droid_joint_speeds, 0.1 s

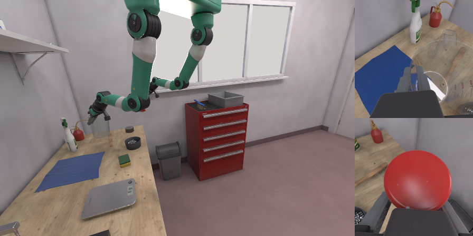R joints -3 26 75 13 -54 -18, 571 -126 248, 71 22 -66, 30 -96 0, 65. L joints 13 10 91 -2 -53 7, 486 321 213, 71 20 -68, 31 -95 5, 11. Torso joints 624. Base. Camera -502 605 511, 63 -70 -33, -75 -65 -6

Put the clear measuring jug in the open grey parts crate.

[0.00, 0.00, 0.00, 0.00, 0.00, 0.00, 0.36, -0.46, 0.23, -0.20, 0.00, 0.01, 0.00, 1.00, 0.000, 0.000, 0.000, 0.00]
